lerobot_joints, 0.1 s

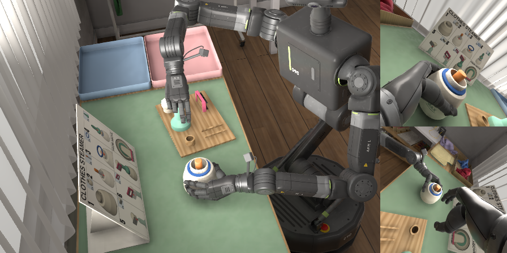R joints 113 45 -93 97 108 -60 -11, 527 -113 211, 1 0 -100, 46 89 1, 61, tips 15 9 124, 24 84 125, 6 85 125, -10 40 66, -21 39 60. L joints 32 26 -31 98 56 -27 59, 581 34 61, 17 -95 -25, -99 -17 -1, 96, tips 15 19 120, 21 -98 126, 4 -100 126, -12 -102 122, -28 -97 106. Torso joints 195. Base. Camera 1044 879 1192, -34 -64 -68, -83 54 -9
{"right_j1.pos": 113.3, "right_j2.pos": 44.6, "right_j3.pos": -92.6, "right_j4.pos": 96.8, "right_j5.pos": 108.0, "right_j6.pos": -59.7, "right_j7.pos": -11.2, "right_grip.pos": 63, "right_thumb_x.pos": 14.9, "right_thumb_y.pos": 9.0, "right_thumb_z.pos": 124.1, "right_index_x.pos": 23.5, "right_index_y.pos": 84.5, "right_index_z.pos": 125.4, "right_middle_x.pos": 6.1, "right_middle_y.pos": 84.9, "right_middle_z.pos": 125.2, "right_ring_x.pos": -9.9, "right_ring_y.pos": 40.5, "right_ring_z.pos": 65.7, "right_little_x.pos": -21.5, "right_little_y.pos": 38.7, "right_little_z.pos": 59.9, "left_j1.pos": 31.9, "left_j2.pos": 25.6, "left_j3.pos": -31.1, "left_j4.pos": 97.7, "left_j5.pos": 55.5, "left_j6.pos": -27.1, "left_j7.pos": 59.3, "left_grip.pos": 100, "left_thumb_x.pos": 15.0, "left_thumb_y.pos": 18.8, "left_thumb_z.pos": 119.8, "left_index_x.pos": 20.8, "left_index_y.pos": -98.5, "left_index_z.pos": 126.5, "left_middle_x.pos": 3.8, "left_middle_y.pos": -100.2, "left_middle_z.pos": 126.5, "left_ring_x.pos": -12.4, "left_ring_y.pos": -101.6, "left_ring_z.pos": 122.1, "left_little_x.pos": -27.6, "left_little_y.pos": -96.6, "left_little_z.pos": 106.3, "t1.pos": 194.6, "forward.pos": 0.0, "left.pos": 0.0, "turn_left.pos": 0.0}

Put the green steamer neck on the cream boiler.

{"right_j1.pos": 112.1, "right_j2.pos": 50.4, "right_j3.pos": -90.7, "right_j4.pos": 97.5, "right_j5.pos": 113.1, "right_j6.pos": -63.9, "right_j7.pos": -21.5, "right_grip.pos": 63, "right_thumb_x.pos": 15.0, "right_thumb_y.pos": 8.7, "right_thumb_z.pos": 124.1, "right_index_x.pos": 23.5, "right_index_y.pos": 84.3, "right_index_z.pos": 125.4, "right_middle_x.pos": 6.1, "right_middle_y.pos": 84.8, "right_middle_z.pos": 125.2, "right_ring_x.pos": -9.9, "right_ring_y.pos": 40.5, "right_ring_z.pos": 65.2, "right_little_x.pos": -21.3, "right_little_y.pos": 38.7, "right_little_z.pos": 60.1, "left_j1.pos": 31.9, "left_j2.pos": 25.5, "left_j3.pos": -31.1, "left_j4.pos": 97.4, "left_j5.pos": 55.2, "left_j6.pos": -27.7, "left_j7.pos": 59.8, "left_grip.pos": 92, "left_thumb_x.pos": 14.2, "left_thumb_y.pos": 4.0, "left_thumb_z.pos": 122.7, "left_index_x.pos": 20.2, "left_index_y.pos": -85.3, "left_index_z.pos": 129.2, "left_middle_x.pos": 3.9, "left_middle_y.pos": -92.8, "left_middle_z.pos": 127.0, "left_ring_x.pos": -11.6, "left_ring_y.pos": -96.6, "left_ring_z.pos": 122.9, "left_little_x.pos": -27.9, "left_little_y.pos": -98.2, "left_little_z.pos": 106.1, "t1.pos": 194.8, "forward.pos": 0.0, "left.pos": -0.2, "turn_left.pos": 0.0}
